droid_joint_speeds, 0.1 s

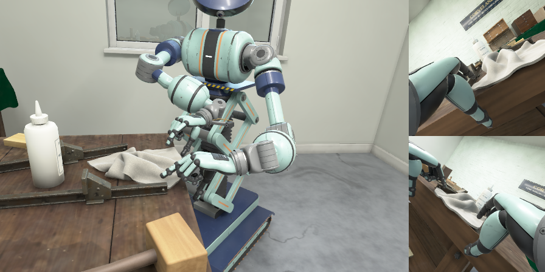R joints 84 -18 -111 85 -165 105 -65, 533 188 806, 64 -7 -76, 76 -9 65, 45, tips 15 6 125, 15 87 125, 6 44 74, -10 40 66. L joints 35 31 1 69 91 -61 -62, 686 339 801, 48 -44 -76, -57 50 -65, 65, tips 15 7 124, 15 -101 125, 6 -43 75, -10 -40 66. Torso joints 255. Camera 1168 732 1185, -76 -53 -37, -59 81 6

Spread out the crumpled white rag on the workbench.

[0.00, 0.00, 0.00, 0.00, 0.00, 0.00, 0.00, 0.53, 0.000, 0.000, 0.000, 0.000, 0.000, 0.000, 0.000, 0.000, 0.000, 0.000, 0.000, 0.000, 0.00, 0.00, 0.00, 0.00, 0.00, 0.00, 0.00, 0.32, 0.000, 0.000, 0.000, 0.000, 0.000, 0.000, 0.000, 0.000, 0.000, 0.000, 0.000, 0.000, 0.000]
